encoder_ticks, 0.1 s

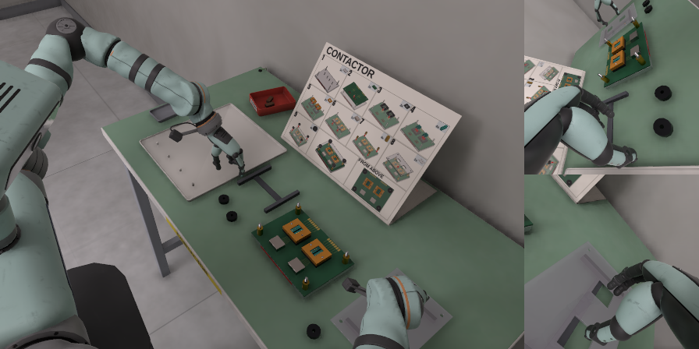R joints 74 73 -64 91 84 -62 54, 624 -310 907, 0 0 -100, 99 11 0, 54, tips 13 6 105, 17 73 105, 3 73 105. L joints 115 77 -113 111 120 -33 -2, 513 181 943, 0 0 -100, -58 81 0, 33, tips 13 -8 105, 13 -71 106, 5 -37 62. Torso joints 199. Base. Camera 211 -488 1647, 36 61 -70, 86 -51 0
2889,2873,1316,3087,3007,1346,2660,54,13,6,105,17,73,105,3,73,105,3356,2922,765,3314,3412,1676,2029,33,13,-8,105,13,-71,106,5,-37,62,199,0,0,2048

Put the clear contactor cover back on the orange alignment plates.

2877,2869,1314,3085,2990,1359,2662,54,13,6,105,17,72,105,3,73,105,3356,2922,765,3314,3412,1676,2029,33,13,-9,105,13,-70,106,5,-37,62,199,0,0,2048
